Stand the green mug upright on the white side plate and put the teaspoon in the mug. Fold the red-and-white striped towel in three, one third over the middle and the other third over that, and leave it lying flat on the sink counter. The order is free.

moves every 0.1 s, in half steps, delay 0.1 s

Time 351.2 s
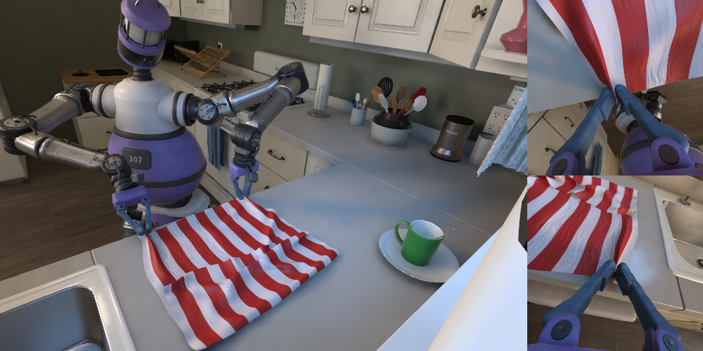C529 R429632405555550433423500437001e320591458 L490634457496600506420500440002e530549519

R457478547508500507500 L457478547524500519500
R454484552508500507500 L454484552526500520500
R453486554508500507500 L454486552524500519500
R453486554509500508500 L454486552524500519500e502506497
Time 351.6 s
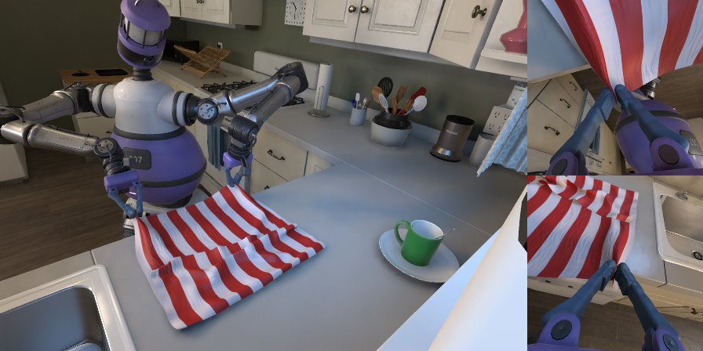C529 R419627416553555435422500437001e310584460 L481629468483596523420500440002e531551519

R453488554509500508500 L454488552526500520500e503506495
R453488554508500507500 L454488552526500520500
R454488552508500507500 L455488550524500519500
R463490541509500505500 L465490540520500514500
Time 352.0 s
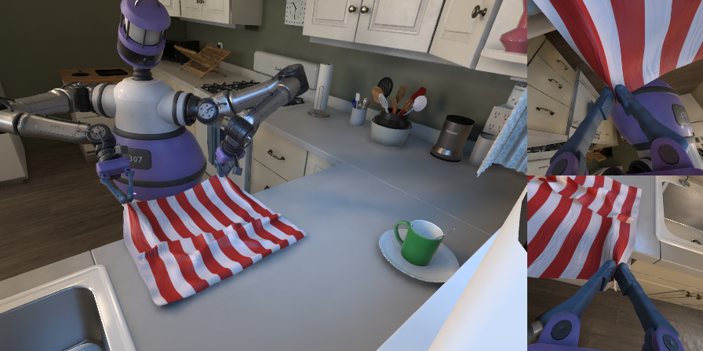C529 R409625427550562439422500437001e301578463 L470627479470587540420500440002e531553518

R474494529507500504500 L477494528515500511500
R488498514 L488496514
hold
L500500500
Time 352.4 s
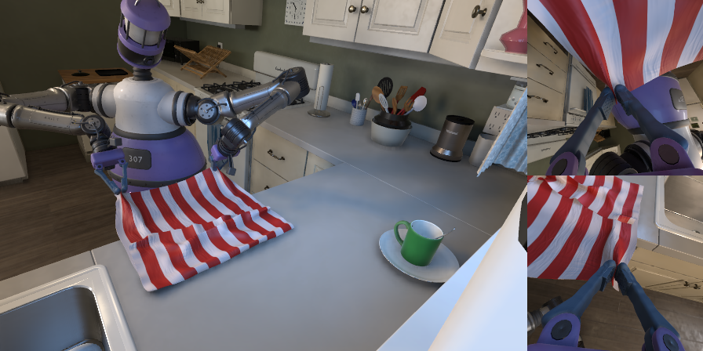C529 R404623433548565441423500437001e298577464 L466625484465581547420500440002e532554518

hold
hold
hold
hold
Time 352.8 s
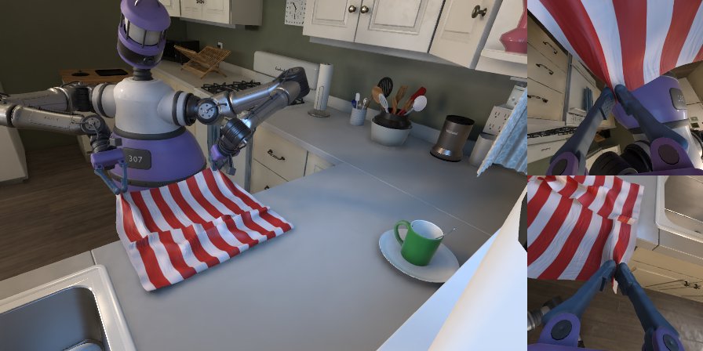C529 R404623433548565441423500437001e298577464 L466625484465581547420500440002e532554518

hold
hold
hold
hold
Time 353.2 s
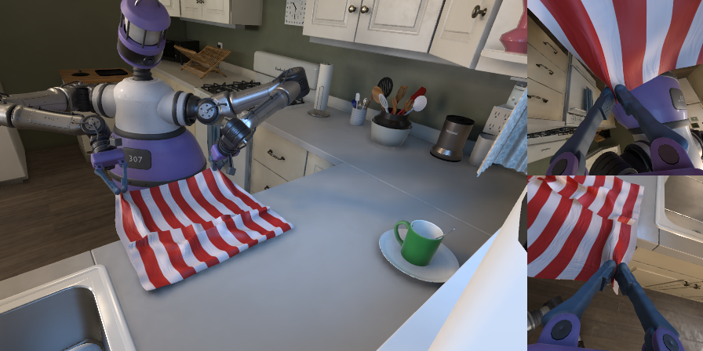C529 R404623433548565441423500437001e298577464 L466625484465581547420500440002e532554518

hold
hold
hold
hold
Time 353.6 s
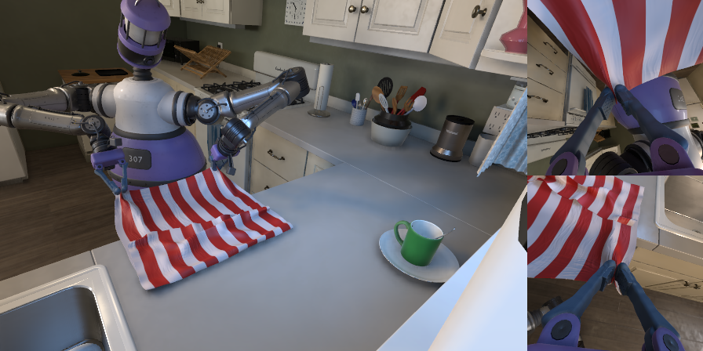C529 R404623433548565441422500437001e298577464 L466625484465581547420500440002e532554518

hold
hold
hold
hold
hold
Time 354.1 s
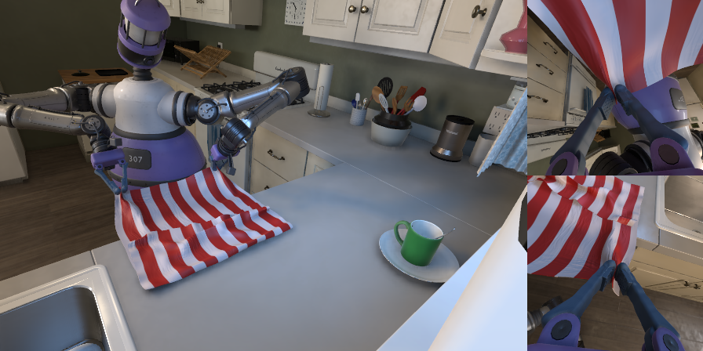C529 R404623433548565441423500437001e298577464 L466625484465581547420500440002e532554518

hold
hold
hold
hold
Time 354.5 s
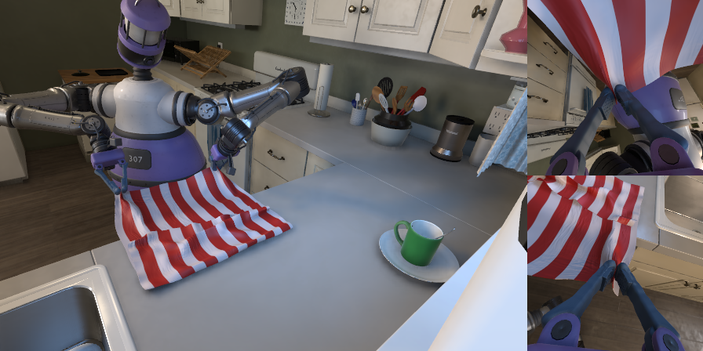C529 R404623433548565441423500437001e298577464 L466625484465581547420500440002e532554518

hold
hold
hold
hold
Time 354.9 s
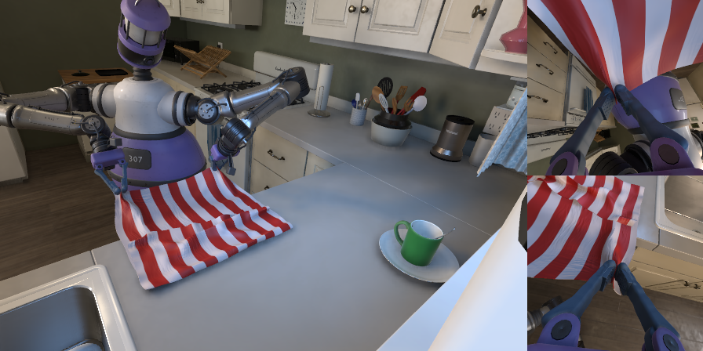C529 R404623433548565441423500437001e298577464 L466625484465581547420500440002e532554518

hold
hold
hold
hold
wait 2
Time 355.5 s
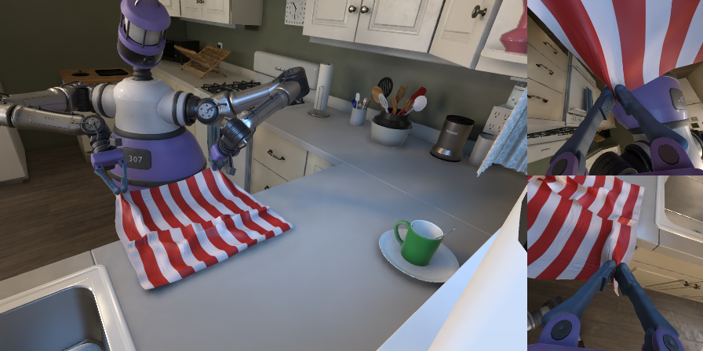C529 R404623433548565441422500437001e298577464 L466625484465581547420500440002e532554518

hold
hold
hold
hold
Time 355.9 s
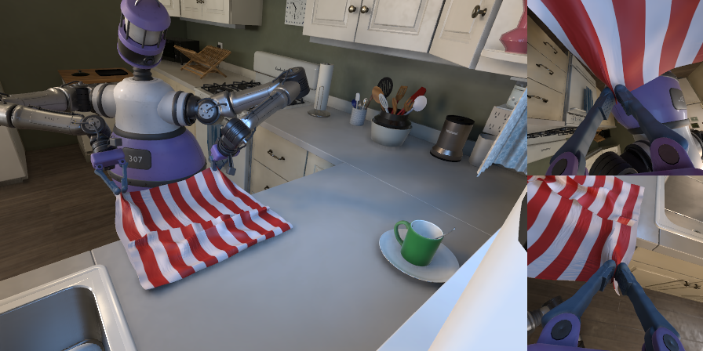C529 R404623433548565441423500437001e298577464 L466625484465581547420500440002e532554518

hold
hold
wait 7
R499500502 L499500502502500501500
R494496510 L492498509503500502500
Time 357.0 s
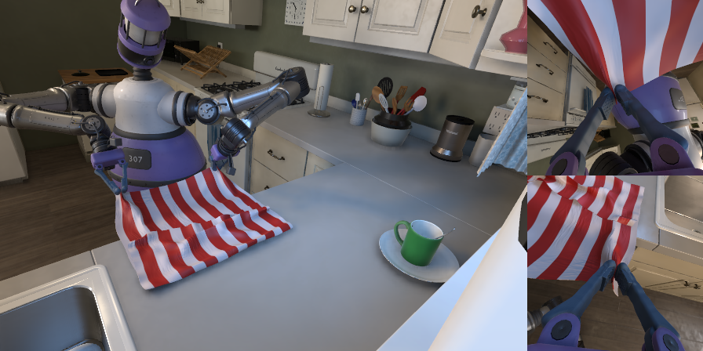C529 R404623433548565441423500437001e298577464 L465625485464580547420500440002e532554518

R488490516 L487492518507500504500
R489474515498500499500 L488474516506500506500
R493458508 L493456508504500505500
R509442489497500498500 L510442487498500499500
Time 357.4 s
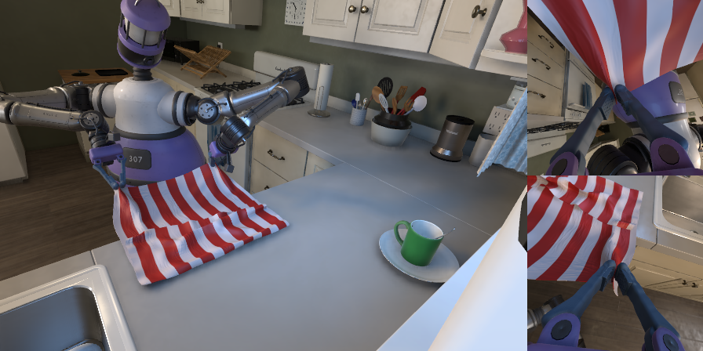C529 R402618435549564441423500437001e295573465 L463620487462578550420500440002e532553520

R526436467495500497500 L527436465494500494500
R537436452496500495500 L538438450491500492500
R541442445494500494500 L542444443491500492500
R542450443491500495500 L545452438491500492500
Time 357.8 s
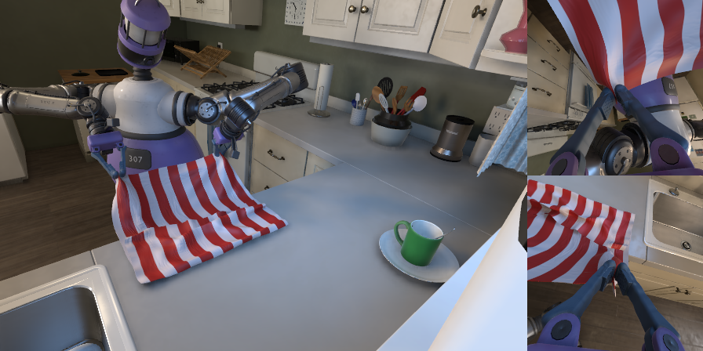C529 R410603425551560438423500437001e301567464 L472605476467583544420500440002e530550521

R544460440492500493500 L547462435491500492500e492488477
R547470435492500493500 L549472431494500494500e493490468
R549480431491500492500 L550480430495500497500e494494462
R545490434491500492500 L551492428e493496457
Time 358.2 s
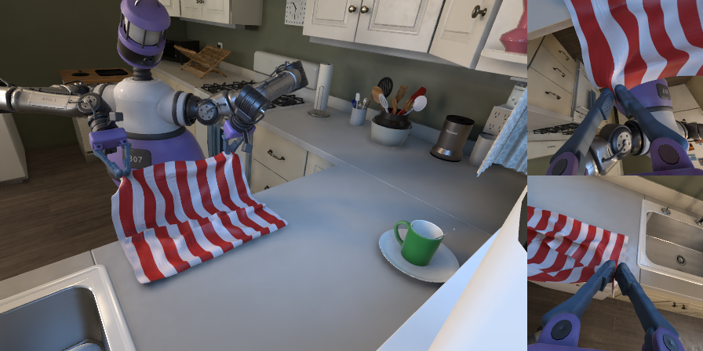C529 R419597412553555435423500437001e311567462 L482599463469586541420500440002e529548514

R542500439491500492500 L552500426
R543512437491500492500 L551510428500500500500
R546522432491500492500 L550520430502500501500
R545532434491500495500 L548534433505500503500
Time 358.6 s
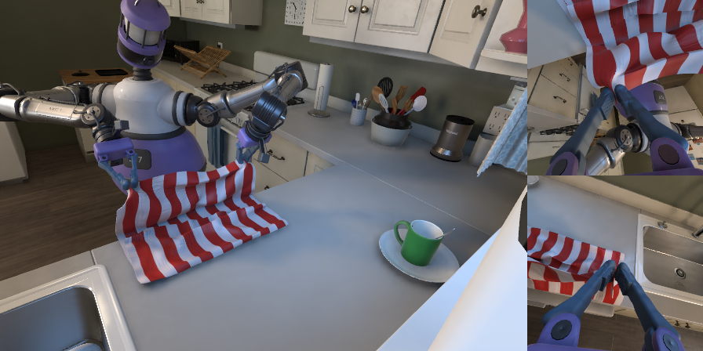C529 R429599398556548432423500437001e322572459 L493601447469586541420500440002e527548502

R542542439493500496500 L543542437507500504500
R539550444495500497500 L539548444506500506500
R536554449 L535552448508500507500
R532556456497500498500 L532554454509500508500
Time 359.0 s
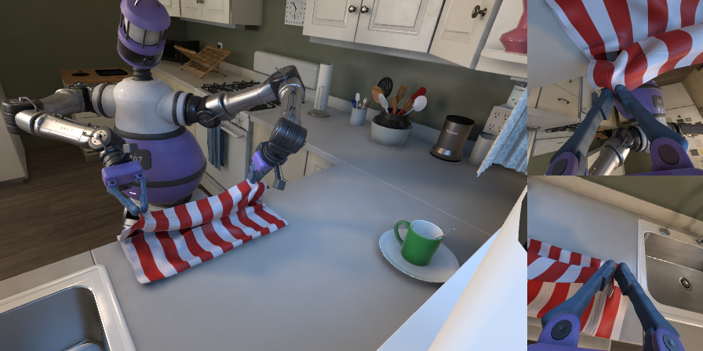C529 R438609385557544431423500437001e335580458 L502611434465581547420500440002e522551487

R527556462 L528556460509500508500
R521558468 L524558467509500508500
R518560473 L518558473509500505500
R514558483502502501500 L513556482505500503500
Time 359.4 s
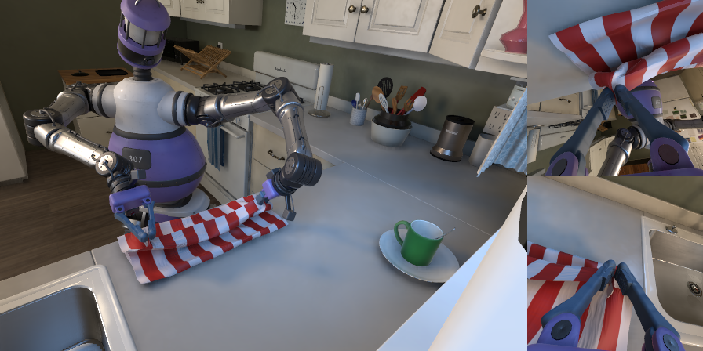C529 R443621378557543430423500437001e345589460 L507623427460575553420500440002e516559473

R509554489 L509552489
R506542494502500501500 L506542494500500500500
R502530497 L503530495
R501516498 L501516498
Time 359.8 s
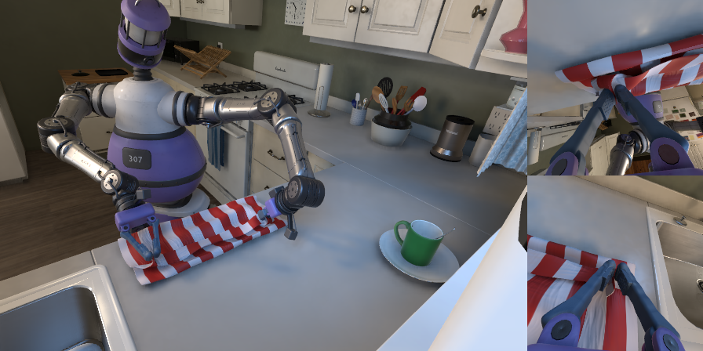C529 R445630376557544430422500437001e350594461 L509633425460574554420500440002e515564468

L500504500
hold
hold
hold
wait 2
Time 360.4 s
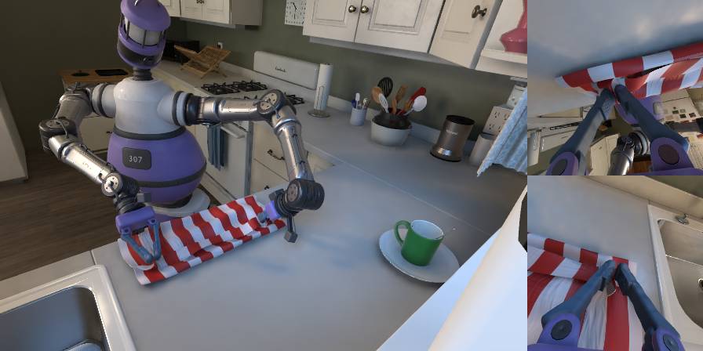C529 R445631376557544430422500437002e350594461 L509633425460574554420500440002e515564468

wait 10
R497494498
R495488497500500500510 L500498500
R492486493 L500494500
R493490492500500500522 L501492498
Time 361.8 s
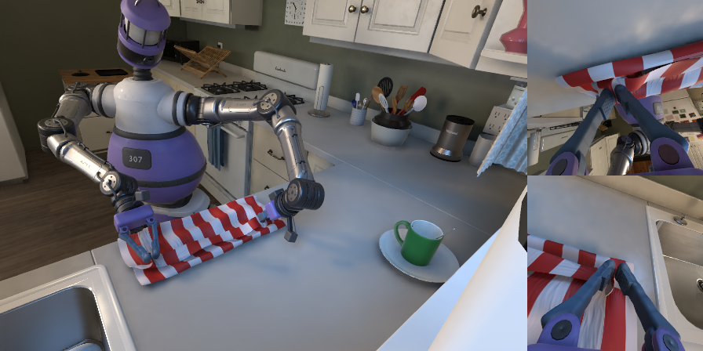C529 R444629375557544430422500437012e349593461 L509632425460574554420500440002e515564468

R492492491 L503494499
R493494492500500500513 L501494498
R493496492 L500492500
R494494494500500500505 L500492500
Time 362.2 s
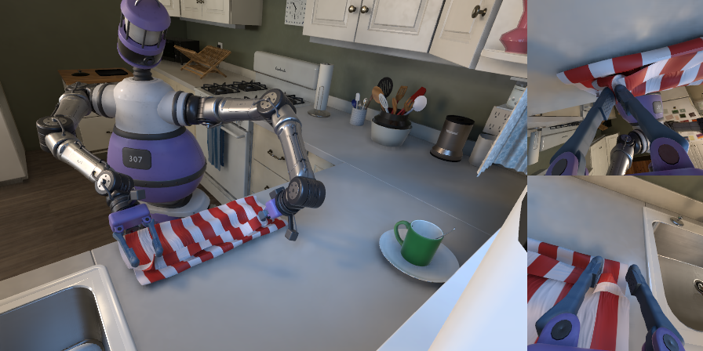C529 R442628373556544430422500437038e349592461 L509631424460574554420500440002e515563469

R496478495 L502496501
R499458495498500499500 L503496499
R499446497 L506496497
R495440501499500497503 L511494493
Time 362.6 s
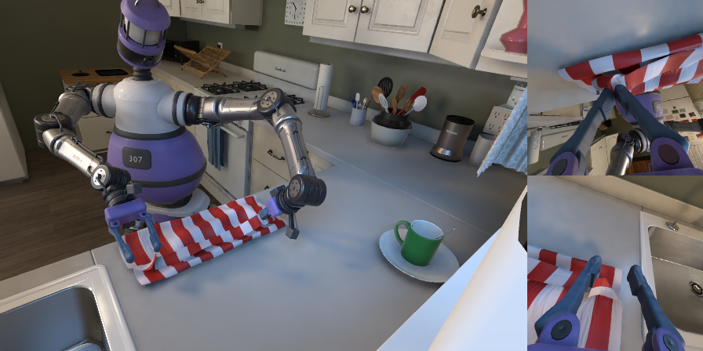C529 R442620372557543430422500437043e348588460 L510630424460574554420500440002e515563468

R484438512 L519492488
R472436521502500501500 L524492482
R463440532502500504500 L526500483
R456448539504500505500 L524510486
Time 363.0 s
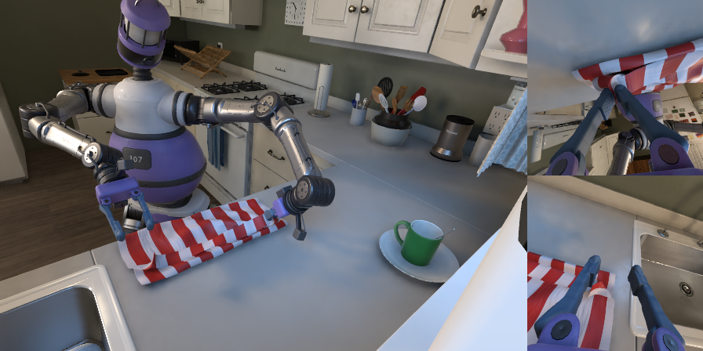C529 R436606377556544430422500437046e338579459 L515629421460574554420500440002e512567464

R461460535505500503500 L517512491e477510475
R473472526505498503500 L510508494e469496473
R486488513 L506502497e478494483
R496496502
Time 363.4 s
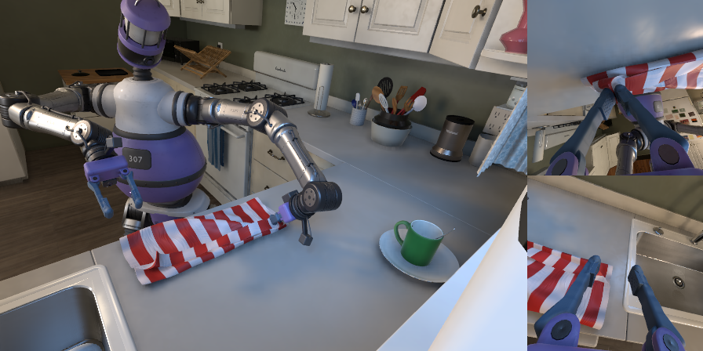C529 R430600382556547432423500437046e329574459 L518630419460574554420500440002e507568460

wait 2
R500500500
hold
L500502500
L499502502
hold
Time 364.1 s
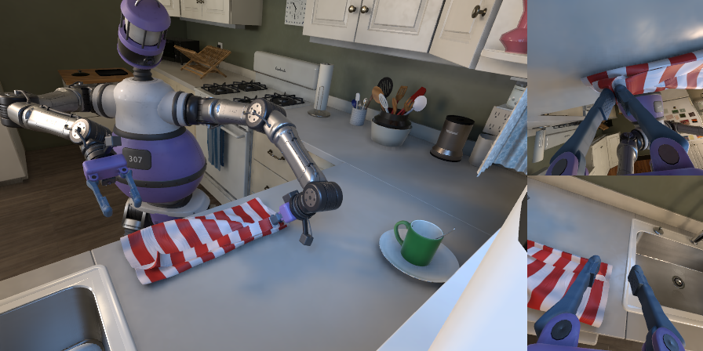C529 R430600382556547432423500437046e329574459 L518631420460574554420500440002e507568460

hold
hold
hold
hold
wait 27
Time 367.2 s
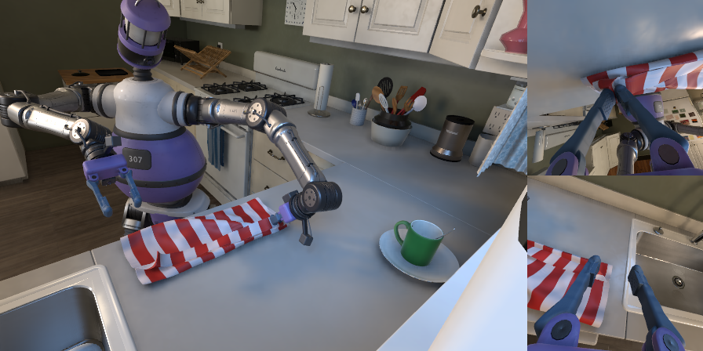C529 R430600382556547432423500437046e329574459 L518631420460574554420500440002e507567460

hold
hold
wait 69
L494490506497500498500
L489476512495500497500e524460535
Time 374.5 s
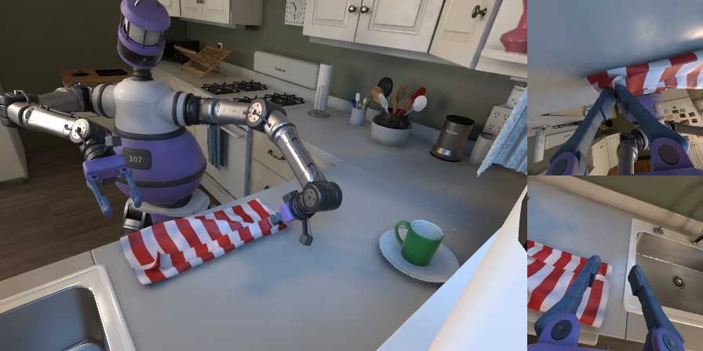C529 R430600382556547432423500437046e329574459 L518630420460575554420500440002e508565461

L480460518492500493500e538450559
L474450522489500491500e539444569
L470448524487500490500e532444569
L470448529487500490500e524446567
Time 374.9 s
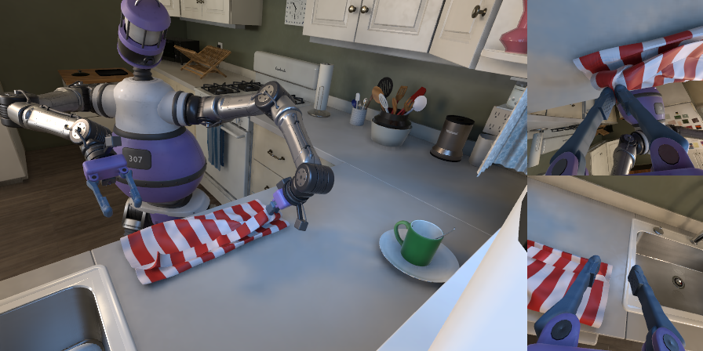C529 R430600382556547432423500437046e329574459 L513621424465581547420500440002e515554475

L466454531485500489500
L464458535485500489500
L460464537485500489500
L458468540485500489500
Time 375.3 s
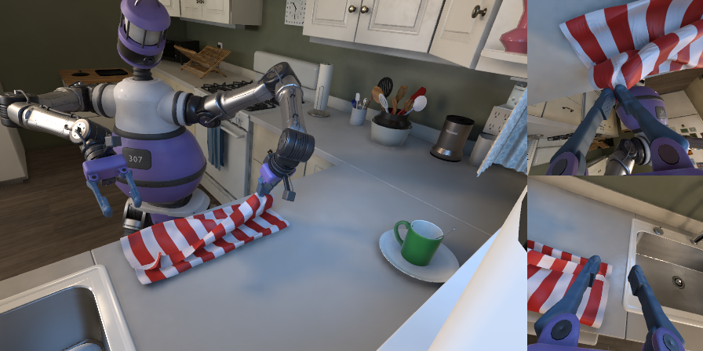C529 R430600382556547432423500437046e329574459 L504611432473589536420500440002e520544490

L457476542485500489500
L459482543485500489500e504476560
L462494542487500490500e502478557
L463504543487500490500e503484550
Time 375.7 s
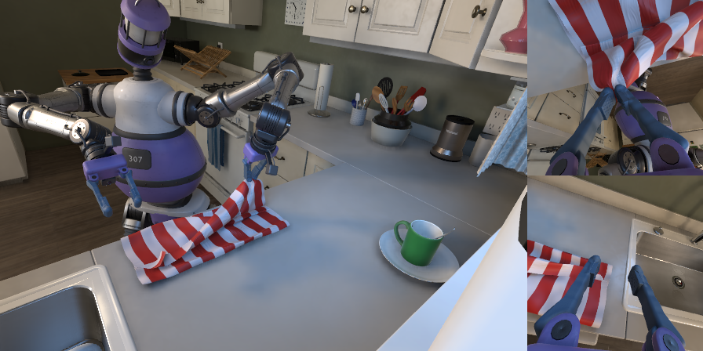C529 R430600382556547432423500437046e329574459 L496607440480594527420500440002e521539504

L463512543489500491500e502488548
L469516538491500495500e502492536
L491522516502502501500
L513528489513502510500
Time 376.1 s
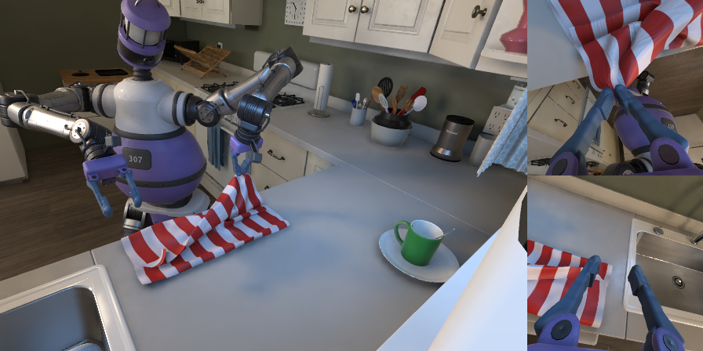C529 R430599383556547432423500437046e329574459 L489611449485597520420500440002e522538511

L529532470520500516500
L534528464522500517500
L534526464523500516500
L533526466523500516500
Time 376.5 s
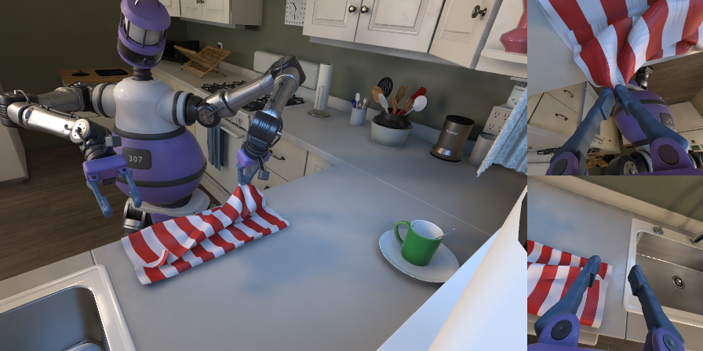C529 R430600382556547432423500437046e329574459 L496617442473589536420500440002e524546498

L534526464520500516500
L534526464520500516500
L532528468521500515500
L529530470520500514500
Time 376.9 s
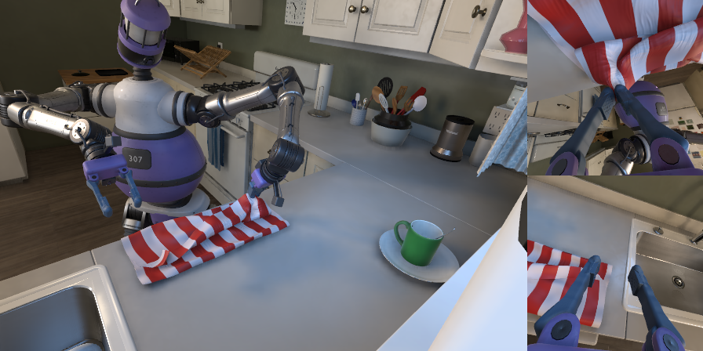C529 R430600382556547432423500437046e329574459 L502622435463579549420500440002e520553482

L526530476516500512500
L521530480513500510500
L515526486509500508500
L510518490507500504500
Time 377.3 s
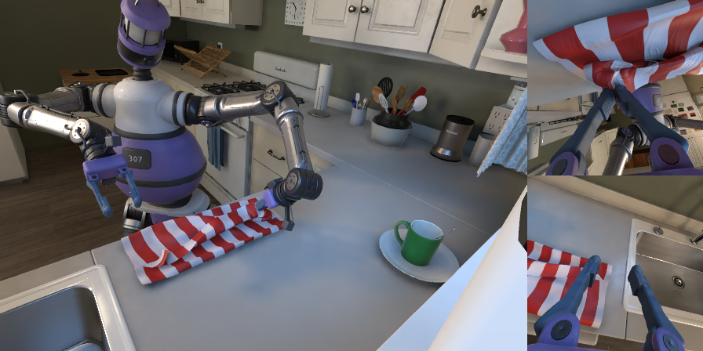C529 R430600382556548432423500437046e329574459 L508629430456568558420500440002e515562470

L505508496503500502500
hold
L500500500
hold
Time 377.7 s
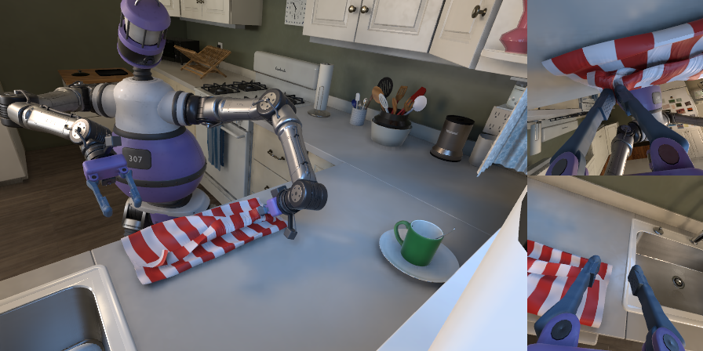C529 R430600382556547432423500437046e329574459 L509630429455567559420500440002e515563468

hold
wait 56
R510512503
R521524508502500501500
R536542514502500504500
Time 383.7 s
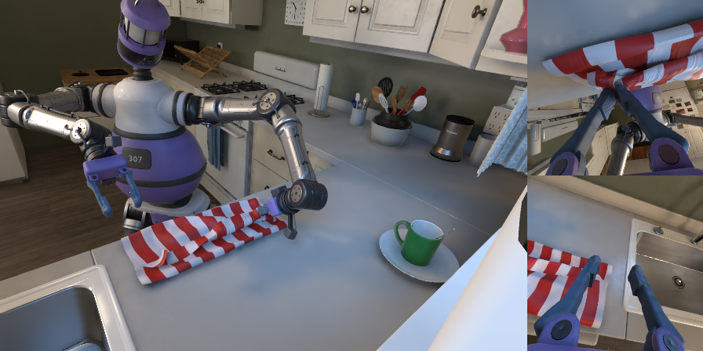C529 R432602383556548432423500436046e331575459 L509630429455567559420500440002e515563468

R547556518502502504500
R548568516503502502500
R541568510502500501500
R527556502
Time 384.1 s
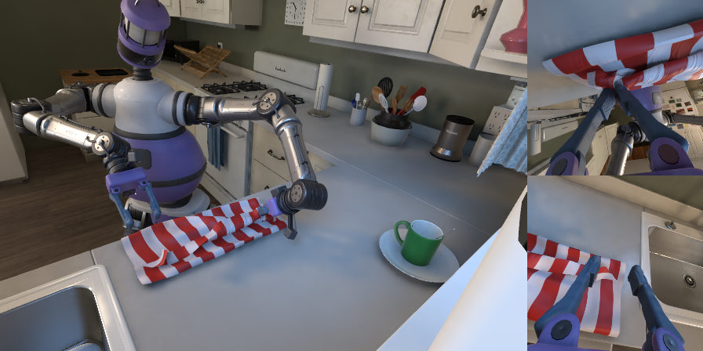C529 R442616386554550433422500437046e340582459 L509630429455567559420500440002e515563468

R516536500
R509518501
hold
hold
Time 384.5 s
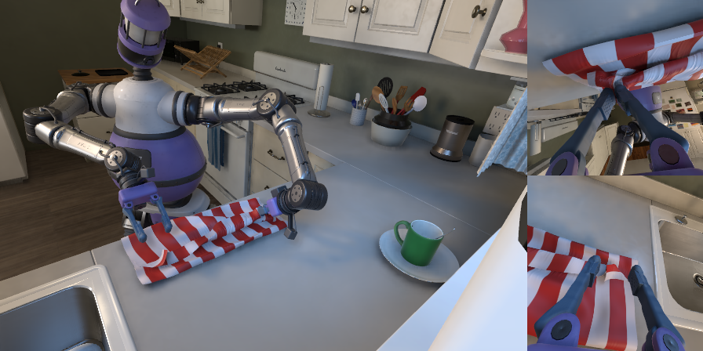C529 R444621386554550433422500437046e343585459 L509630429455567559420500440002e515563468

hold
R504506498500500500497
R507516495498500499494
R511528493497500498500
R513536494496500495500
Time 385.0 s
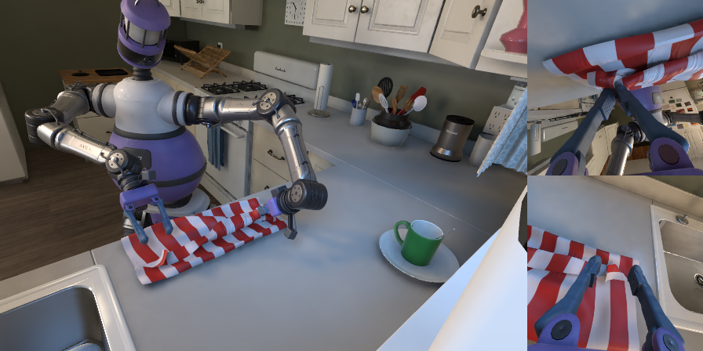C529 R446624385555549432422500437040e345588460 L509630429455567559420500440002e515563468

R509538496
R503536499
R500528500
R500520500
